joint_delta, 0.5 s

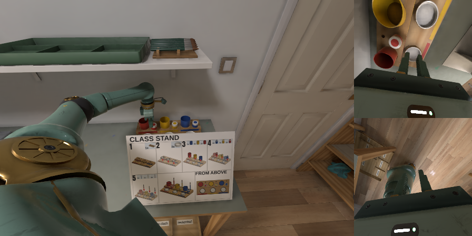R joints 40 59 -49 127 102 -119 97, 361 -271 142, 5 0 -100, 0 -100 0, 30. L joints 51 69 -52 75 107 -99 -8, 444 543 126, -1 0 -100, -64 -77 1, 20. Torso joints 381. Base. Head 41 39. Camera 116 57 629, 58 51 -63, 66 -75 0

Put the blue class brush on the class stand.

R501499499500501498502500 L500499500498500501498500 B484518500
